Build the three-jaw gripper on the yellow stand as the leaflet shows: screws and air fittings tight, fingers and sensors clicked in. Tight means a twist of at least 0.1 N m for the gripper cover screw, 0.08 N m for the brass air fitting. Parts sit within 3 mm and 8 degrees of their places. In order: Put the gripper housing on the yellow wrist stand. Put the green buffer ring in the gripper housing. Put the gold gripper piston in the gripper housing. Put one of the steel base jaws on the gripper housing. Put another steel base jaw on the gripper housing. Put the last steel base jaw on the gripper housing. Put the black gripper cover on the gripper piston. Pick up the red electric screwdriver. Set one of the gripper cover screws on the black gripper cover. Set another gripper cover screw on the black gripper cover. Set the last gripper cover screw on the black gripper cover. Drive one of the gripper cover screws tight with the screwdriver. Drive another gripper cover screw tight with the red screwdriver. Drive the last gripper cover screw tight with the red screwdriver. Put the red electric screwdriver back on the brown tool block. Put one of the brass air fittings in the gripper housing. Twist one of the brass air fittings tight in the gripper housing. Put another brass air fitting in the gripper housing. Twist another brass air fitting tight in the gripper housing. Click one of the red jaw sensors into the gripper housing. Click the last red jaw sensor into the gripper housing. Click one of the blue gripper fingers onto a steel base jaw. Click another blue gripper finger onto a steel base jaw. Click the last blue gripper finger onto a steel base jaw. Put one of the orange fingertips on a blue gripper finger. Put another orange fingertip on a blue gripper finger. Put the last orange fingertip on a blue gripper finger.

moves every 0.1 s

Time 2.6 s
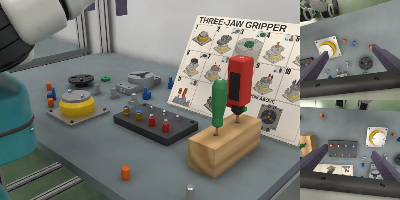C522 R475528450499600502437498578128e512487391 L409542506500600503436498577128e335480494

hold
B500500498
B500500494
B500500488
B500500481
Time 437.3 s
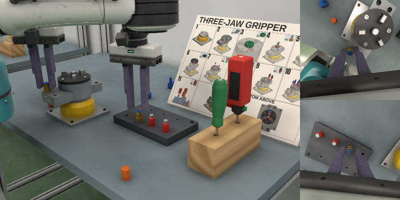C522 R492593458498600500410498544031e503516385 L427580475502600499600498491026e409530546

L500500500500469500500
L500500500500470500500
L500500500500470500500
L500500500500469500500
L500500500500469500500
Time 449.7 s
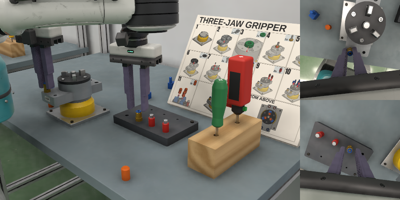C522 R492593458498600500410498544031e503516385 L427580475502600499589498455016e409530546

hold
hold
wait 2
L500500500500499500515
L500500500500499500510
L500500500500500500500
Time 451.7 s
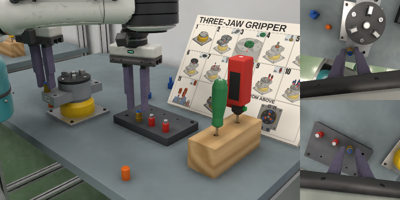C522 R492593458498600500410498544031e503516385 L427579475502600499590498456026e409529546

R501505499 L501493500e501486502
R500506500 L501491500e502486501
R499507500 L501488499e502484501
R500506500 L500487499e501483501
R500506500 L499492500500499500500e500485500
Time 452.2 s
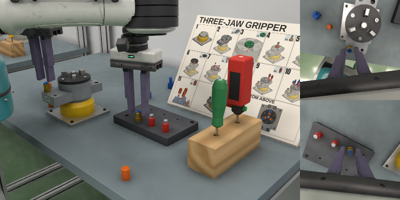C522 R492596458498600500410498544031e503518385 L428574474502600499590498457026e410521546

R500506500 L499497500500498500500e499489502
R500504501 L500498500500497500500
R500502501 L499496501500496500500
L500494500500494500500
R500501500 L500494500500492500500
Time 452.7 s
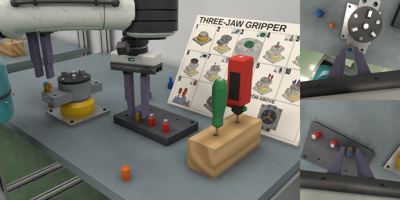C522 R492598458498600500410498544031e503519385 L427572475502600499593498464026e409517547

L500492500500490500500
L499491502500488500500
L497492506500487500500
L496494510499486500500
L496496513499484500500
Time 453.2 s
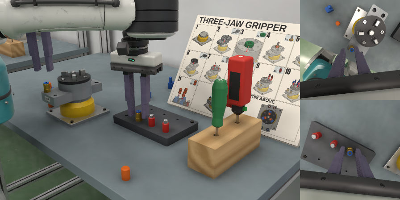C522 R492598458498600500410498544031e503519385 L426568478503600499599497488026e406514549

L496499514500483500500
L496500515500484500500
L495500515500484500504
L494501514500483500500
L495502514500483500500
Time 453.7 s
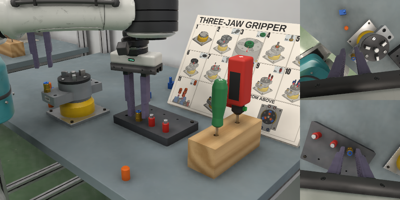C522 R492598458498600500410498544031e503519385 L424568486503600499598497520026e396514554

L495502514500484500500
L496502514500484500500
L496502514501483500500
L496503514501483500500
L495503514500484500500
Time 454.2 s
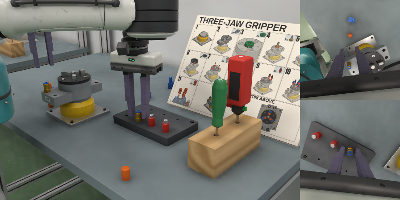C522 R492598458498600500410498544031e503519385 L422569494504600501587496550030e386515558

L495503514500484500500
L495503514500483500500
L495503513500483500500
L495503513500483500500e480498503
L495504513500483500500
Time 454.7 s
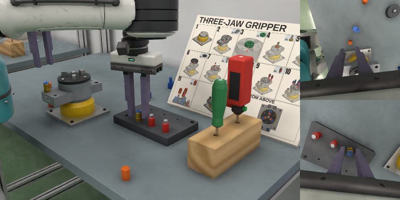C522 R492598458498600500410498544031e503519385 L419571502504600501567497575030e375515561

L496505514500484500500
L496506513500484500500
L497506513500483500500
L497507512500483500500
L498509511500483500500
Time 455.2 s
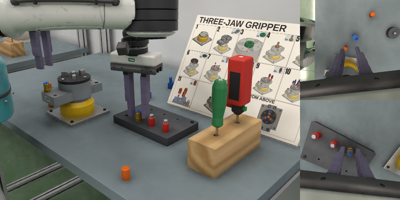C522 R492598458498600500410498544031e503519385 L417575509503600502540497592030e365517561

L499511510500484500500
L499512509500484500500
L499513509500483499500
L500513508500483499500
L500514507500484500500
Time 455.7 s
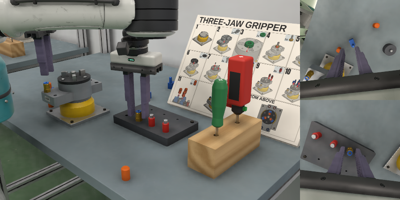C522 R492598458498600500410498544031e503519385 L416581514503600503509497600030e358520561

L500514506500484500500
L500515505500484500500
L500515504500487500500
L500515502500491499500
L499514500501495499500
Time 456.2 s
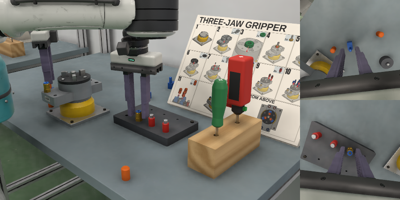C522 R492598458498600500410498544031e503519385 L416590516502600503485497599030e356523561

L499513500
L500512500500500500500
L501510501
L501509500
L500508500
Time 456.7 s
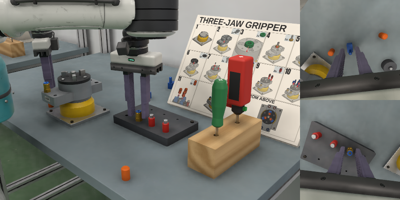C522 R492598458498600500410498544031e503519385 L416596516503600503485497599030e356525560

L499505500
L499504500
hold
L501501500
hold
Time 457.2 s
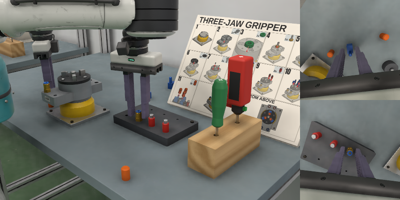C522 R492598458498600500410498544031e503519385 L416597516503600504485497599030e356526560

hold
hold
L500502500
L500504500
L500505501
L500506501e500498500
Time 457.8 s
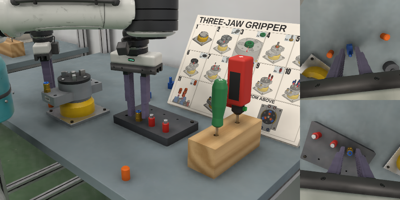C522 R492598458498600500410498544031e503519385 L416599517503600503485497599030e356526560

L499507501
L499507501500501500500
L499508500
L500507500
L500505500
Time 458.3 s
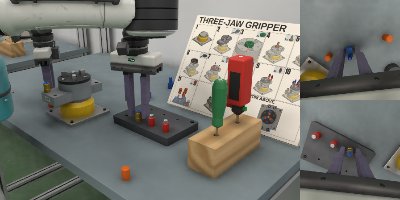C522 R492598458498600500410498544031e503519385 L416603517502600503486497599030e356526560

L500504500
R501500500 L499502500
hold
hold
R500500500500500500469 L501500500500500500470
hold
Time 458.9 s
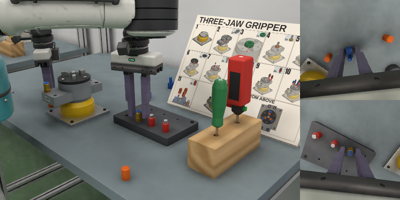C522 R492598458498600500410498544031e503519385 L416604517503600503486497599030e356527560

L500500500
hold
hold
hold
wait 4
R499499500 L500498500
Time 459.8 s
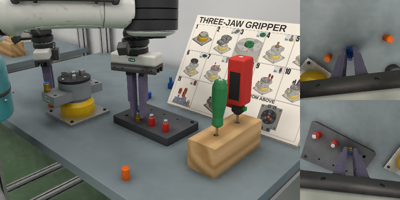C522 R492598458498600500410498544016e502519385 L415604517502600503486497599017e356527560

R499498500 L500497500
R500496500 L500494499
R501494500 L500492499
R501493499 L500491500500501500500
R500493499 L500490500500502500500
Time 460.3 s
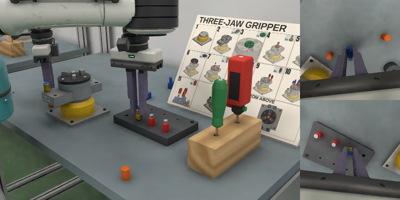C522 R492595458498600500410498544016e503518385 L415600517503600503487497599017e356526560

R500494500 L500484501500503500500
R500493501500499500500 L500477502500505501500
R500489501500497500500 L498474504500505501500
R500484501500496500500 L497474506500505500500
R500477501500494500500 L496476509500505500500
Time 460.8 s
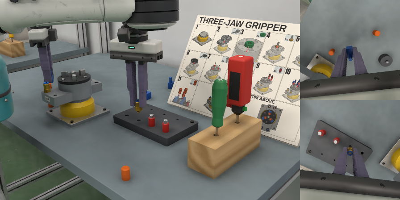C522 R492589458498600501408498540016e503515385 L415587519503600503496497600017e353521560

R499472501500493500500 L495478511500506500500
R493472500499493500500 L495478513500506501500
R486474500499492500500 L495478515500505501500
R479479500500491500500 L494478515500505500500
R474485499500492501500 L494480514500505500500
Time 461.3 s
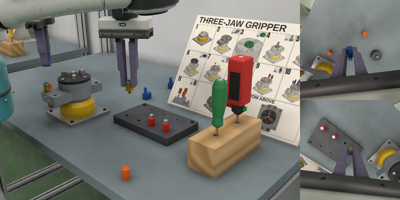C522 R485575458499600500403499525016e502509386 L412575526503600503506497600017e345517559

R470490499500492501500e498492507 L496485511
R468493498500492500500e498492508 L498491507501502500500
R467495498500492500500e498494510 L499495504
R467494498500492501500
R467495498499492501500
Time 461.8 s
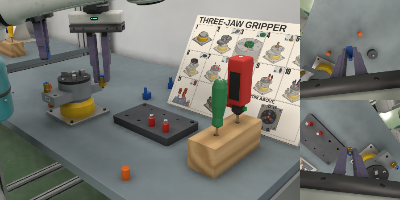C522 R467572458498600500401498510016e501506391 L411571529503600503509496600017e343516558

R468496499499492501500
R467497502500492500500
R466498504500492500500
R467498507500492501500
R468499509500492501500
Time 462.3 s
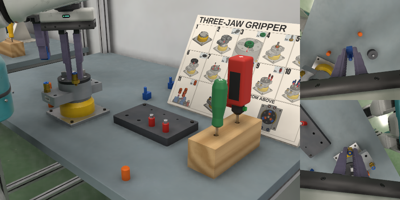C522 R450570460498600499400498495016e498504402 L411571529503600503509496600017e343516558

R469501511500492501500
R469503512500492500500
R472506512500492500500e487499526
R476508511501492501500e488501521
R485511508501494501500
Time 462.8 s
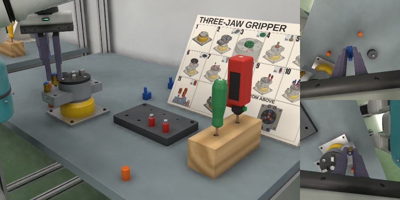C522 R435573467498600499402498480016e492504417 L411571529503600503509496600017e343517558

R493514504500496500500
R497512501500497500500
R499508500
R501504500500499500500
hold
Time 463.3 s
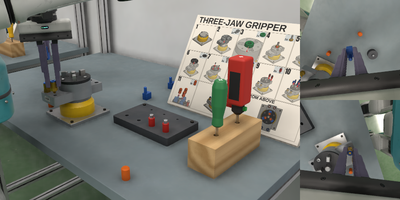C522 R434578467498600499403498476016e491506420 L411571529503600503509496600017e343517558

hold
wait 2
R500501500
R500502499
R500502498
R501502499
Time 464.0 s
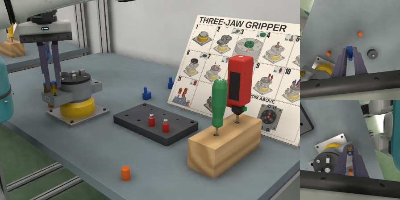C522 R434579467498600498403498476016e491507419 L411571529503600503509497600017e343517558

R501502499
hold
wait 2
R499500501
R499501502
hold
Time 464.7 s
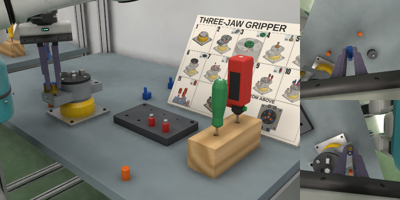C522 R434579467498600498403498476016e491507420 L411571529503600503509496600017e343517558

R500500501501500500500
hold
hold
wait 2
R500501500
hold
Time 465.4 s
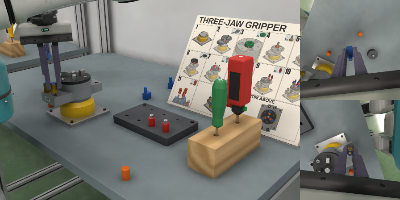C522 R434580467498600499403498476016e491507419 L411571529503600503509496600017e343517558

R500501500
R500501500
R500502500
R500502499
R500502499
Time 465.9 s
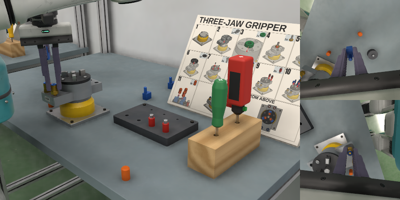C522 R434580467498600499403498476016e491508419 L411571529503600503509496600017e343517558

R500502500
R500502500
R500502500
R500500500
hold
hold
hold
hold
hold
R500500500500500500504
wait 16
R500500500500502500500
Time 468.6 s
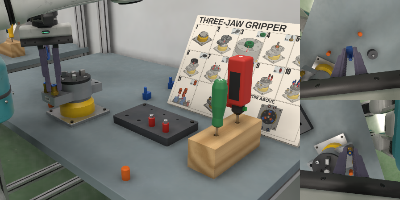C522 R434581467498600499403498476016e491508419 L411571529503600503509496600017e343517558

R500500500500508500500
R500500500500513500500
R500500500500515500500
R500500500500516500500
R500500500500516500500
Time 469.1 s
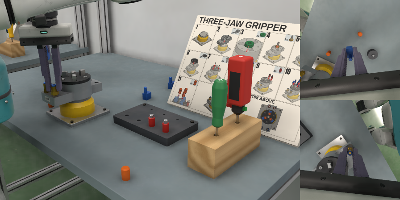C522 R434581467498600500400498499016e491508419 L411571529503600503509496600017e343517558

R500500500500515500500
R500500500500515500500
R500500500500515500500
R500500500500515500500
R500500500500515500500
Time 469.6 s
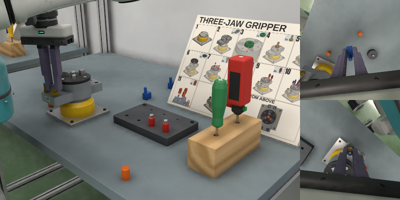C522 R434581467498600500404498528016e491507419 L411571529503600503509496600017e343517558

R500500500500515500500
R500500500500515500500
R500500500500515500500
R500500500500515500500
R500500500500515500500
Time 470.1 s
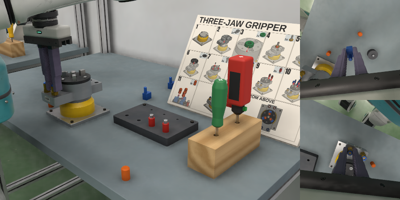C522 R434581467498600501416498554016e491507419 L411571529503600503509496600017e343517558

R500500500500515500500
R500500500500515500500
R500500500500513500500
R500500500500507500500
hold
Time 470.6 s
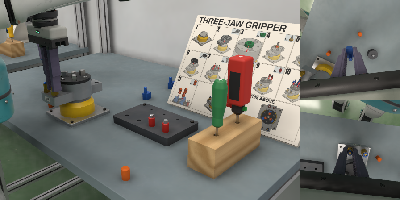C522 R434581467499600501431498572016e491507419 L411571529503600503509496600017e343517558

hold
R500500500500506500500
R500500500500521500500
R500500500500533499500
R500500500500538499500
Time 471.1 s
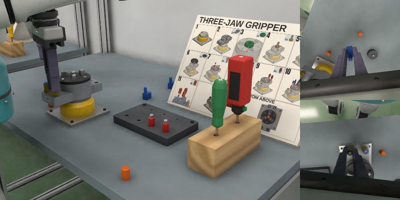C522 R434581467499600502453498588016e491506419 L411571529503600503509496600017e343517558

R500500500500538500500
R500500500500538500500
R500500500500533500500
R500500500500518500500
hold
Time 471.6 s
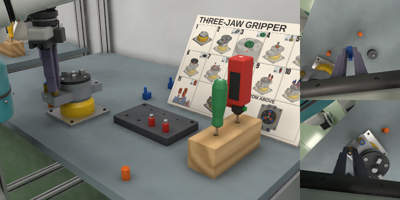C522 R434581467501600501511498599016e491505419 L411571529503600503509496600017e343517558

hold
R500500500500500500514
R500500500500500500510
hold
hold
hold
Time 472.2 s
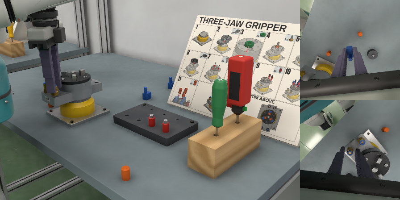C522 R434581467501600501511498599026e491505419 L411571529503600503509496600017e343517558

hold
hold
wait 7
R500500500500495500500
R500500500500483500500
R500500500500474500500
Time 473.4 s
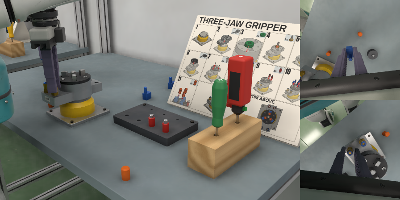C522 R434581467500600502494498600026e491505419 L411571529503600503509496600017e343517558

R500500500500470500500
R500500500500469500500
R500500500500469500500
R500500500500470501500
R500500500500470501500
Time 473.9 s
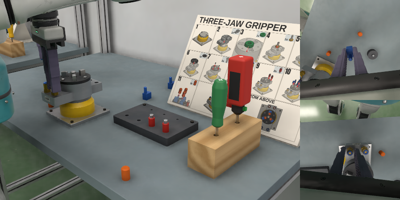C522 R434581467498600501441498580026e491507419 L411571529503600503509496600017e343517558

R500500500500469500500
R500500500500469500500
R500500500500470500500
R501500500500470500500
R500500500500469500500
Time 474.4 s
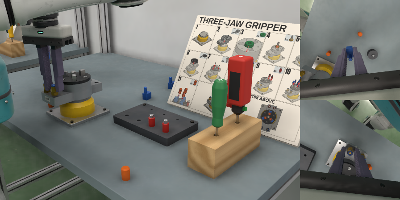C522 R434581467498600500406498534026e492509419 L411571529503600503509496600017e343517558

R500500501500469500500
R500500501500470500500
R500500500500470500500
R500500499500469500500
R500500499500469500500
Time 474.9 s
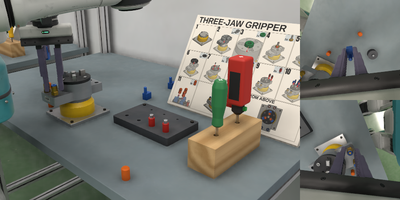C522 R434581467498600499403497477026e492511419 L411571529503600503509496600017e343517558

R500500500500470500500
R499500500500470500500
R499500500500469500500
R500500500500469500500
R501500500500470500500
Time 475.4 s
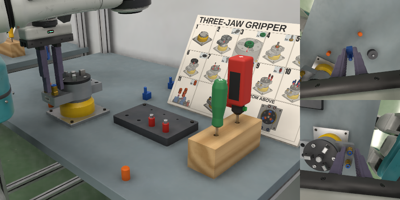C522 R434581467498600498431497427026e492513420 L411571529503600503509496600017e343517558

R501500500500470500500
R500500500500469500500
R500500500500469501500
R500500501500470501500
R500500500500475500500
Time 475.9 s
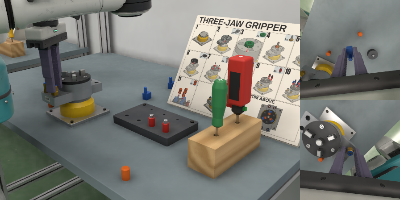C522 R434581467499600497481497402026e492514419 L411571529503600503509496600017e343517558

R499500500500486500500
hold
hold
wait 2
R501500499
hold
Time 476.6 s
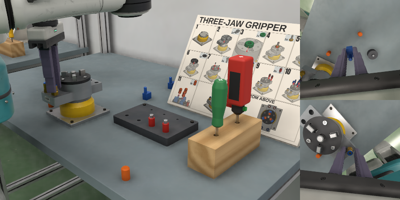C522 R434581467499600497489497401026e492514419 L411571529503600503509496600017e343517558

R500500500
hold
hold
R500500500500500500493
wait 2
R500500500500500500504
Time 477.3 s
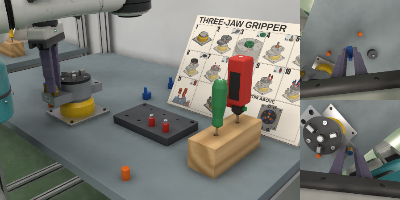C522 R434581467499600497489497401021e492514419 L411571529503600503509496600017e343517558

R500500500500500500504
R500500500500500500504
hold
R500500500500500500504
R500500500500500500504
hold
hold
hold
hold
hold
hold
hold
R500500500500500500504
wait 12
